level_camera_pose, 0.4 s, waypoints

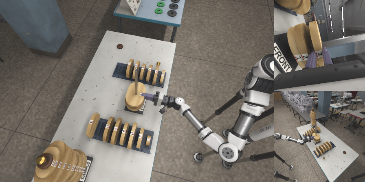R 49 922 473, -97 0 24, 0 -100 0, 21. Base. Camera 1057, 1 88 48, 100 -1 0
R512731368403500524500400500021 B500500500

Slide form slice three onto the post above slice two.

R512730368403500525500400500036
